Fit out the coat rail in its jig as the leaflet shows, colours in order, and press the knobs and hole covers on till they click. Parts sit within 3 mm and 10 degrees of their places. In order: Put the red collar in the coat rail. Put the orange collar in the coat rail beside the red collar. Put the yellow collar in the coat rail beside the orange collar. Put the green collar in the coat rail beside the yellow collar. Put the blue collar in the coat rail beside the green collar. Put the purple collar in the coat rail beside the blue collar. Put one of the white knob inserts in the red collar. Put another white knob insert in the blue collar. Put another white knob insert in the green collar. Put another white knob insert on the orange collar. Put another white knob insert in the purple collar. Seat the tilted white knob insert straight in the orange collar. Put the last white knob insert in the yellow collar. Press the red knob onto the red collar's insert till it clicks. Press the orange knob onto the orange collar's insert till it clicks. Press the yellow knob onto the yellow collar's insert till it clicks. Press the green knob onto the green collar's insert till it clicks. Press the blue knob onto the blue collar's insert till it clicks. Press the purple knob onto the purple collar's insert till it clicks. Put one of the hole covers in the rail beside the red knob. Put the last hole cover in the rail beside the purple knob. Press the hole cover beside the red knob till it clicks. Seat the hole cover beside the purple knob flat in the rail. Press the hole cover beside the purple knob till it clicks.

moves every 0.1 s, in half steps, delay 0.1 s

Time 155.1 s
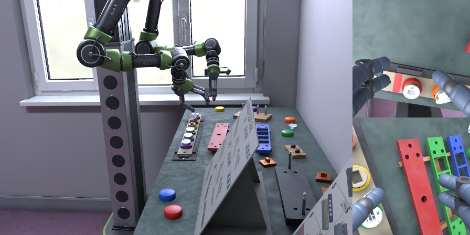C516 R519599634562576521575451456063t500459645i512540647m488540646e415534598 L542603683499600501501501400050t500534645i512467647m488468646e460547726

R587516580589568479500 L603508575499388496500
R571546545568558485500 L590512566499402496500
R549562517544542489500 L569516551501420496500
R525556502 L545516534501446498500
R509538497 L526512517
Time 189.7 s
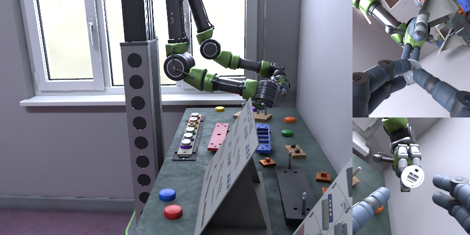C516 R594587624551495586549419466049t500466646i512533646m488533646e497552602 L603587640453490412557572461005t500511645i512491646m488488646e539548708

R499498504499498502500 Lt500499500i500500499m500503499
R510492520496496511500
R521488537494492519500 Lm500504499
R530488548493490521500
R530492550495492515500 Lt500497499
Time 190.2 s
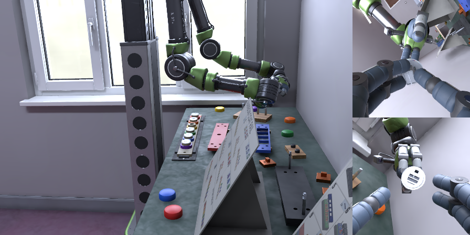C516 R595586627549498587553421468049t500466646i512533646m488533646e499552602 L603587641453490412557572461006t500512645i512490645m488487646e539548708

R522496541497494509500
R513500530
R507498517
hold
hold
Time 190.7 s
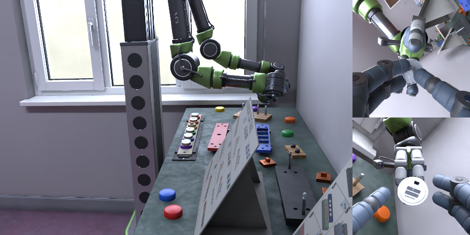C516 R600586634546504589560425473049t500466646i512533646m488533646e503551601 L603587641453490412557572461006t500512645i512490645m488487646e539548708

hold
hold
Rt500509500i500492500m500492500
Rt500502500i500499500m500499500
Rt500506499i500496500m500496500
Rt500505500i500496500m500495500
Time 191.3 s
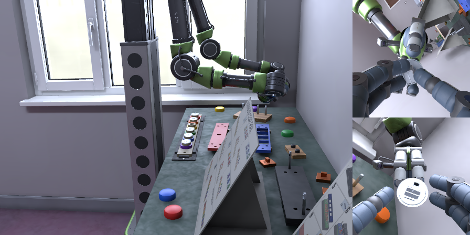C516 R600585635546504589560425473042t500471646i512530646m488529646e503551601 L603587641453490412557572461006t500512645i512490645m488487646e539548708

Rt500505500m500495500
Rt500504500i500496500m500495500
Rt500503500i500496500m500496500
Rt500501500i500496500m500500501
Rt500505499m500496499
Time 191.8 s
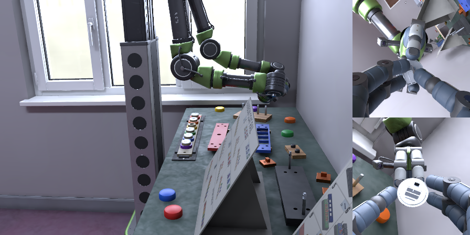C516 R600585635546504589560425473032t500475646i512525646m488525647e503551601 L603587641453490412557572461006t500512645i512490645m488487646e539548708

Rt500510497i500494499m500492498
Rt500512496i500494498m500490497
Rt500507498i500496499m500493498
Rt500507498i500495499m500491498 Lt500498499
Rm500492498
Ri500496499
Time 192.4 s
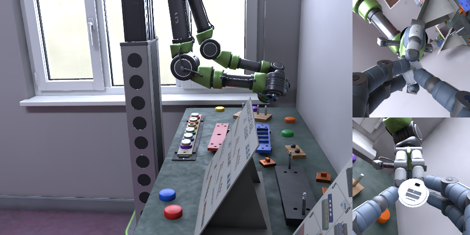C516 R600585635546504589560425473029t500478645i512523646m488524647e503551601 L603587641453490412557572461006t500512645i512490645m488487646e539548708

hold
Rt500506499
Lt500497499
hold
Ri500497499m500493498 Lt500499499m500502499
Lt500501500m500501500
Rt500506498m500494498 Lt500502500i500498500m500498500
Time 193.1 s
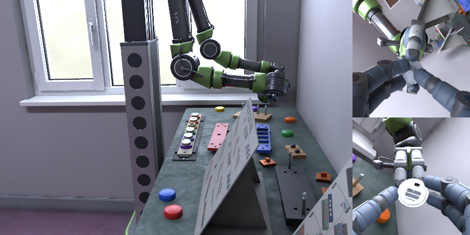C516 R600585635546504589560425473029t500477645i512523646m488524647e503551601 L603587641453490412557572461006t500512645i512490645m488487646e539548708

Ri500498499 Lt500503500i500497500m500497500
Lt500504500i500495500m500496500
Ri500497499 Lt500509500i500491501m500492500
Ri500496499m500492498 Lt500514500i500486501m500487500
Rt500507498i500495499 Li500487501m500489500
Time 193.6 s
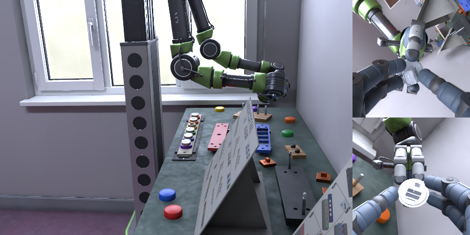C516 R600585635546504589560425473029t500477645i512523646m488525647e503551601 L603587641453490412557572461019t500519645i512484645m488481646e539548708

Rm500491498 Li500491501
hold
hold
Li500499500
Li500499500
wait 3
L502500507
L508502520
L519504542
